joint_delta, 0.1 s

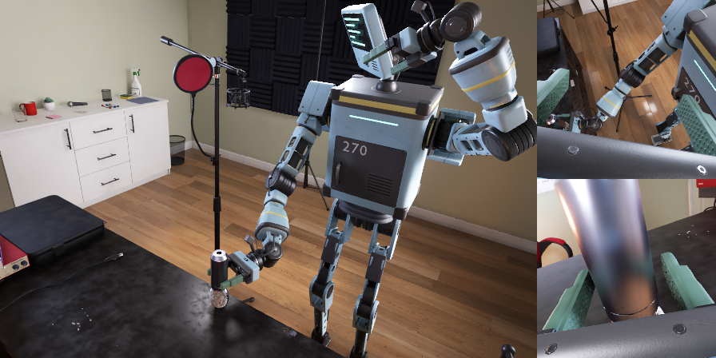R joints 43 10 -55 45 -72 -52 -59, 653 -234 113, 95 -32 -1, -32 -95 -1, 68. L joints 113 29 -45 86 -44 89 -38, 324 57 758, -23 -81 -54, -87 42 -25, 110. Torso joints 519. Camera 1320 334 855, -78 -47 -41, -54 84 6

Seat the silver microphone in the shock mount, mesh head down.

R540451470353444501616500 L499500500500500500500500
